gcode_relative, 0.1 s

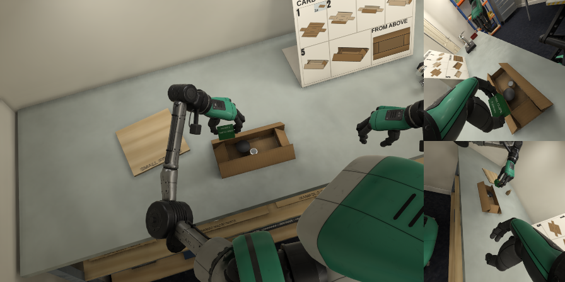R 376 -204 135, -1 0 -100, 55 83 0, 34, tips 15 23 124, 23 71 126, 6 72 126, -9 40 66, -21 39 59. L 527 189 101, 0 1 -100, 3 100 1, 45, tips 15 -15 125, 24 -75 125, 7 -75 125, -10 -42 56, -22 -42 51. Base. Camera -63 243 1082, 50 0 -87, -17 -98 -10

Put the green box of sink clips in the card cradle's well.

T1 G91 G1 X0.0 Y0.0 Z0.0 A0.0 B0.0 C0.0 S33.4
T2 G91 G1 X-5.6 Y-23.2 Z-1.9 A0.4 B0.3 C-5.5 S30.1
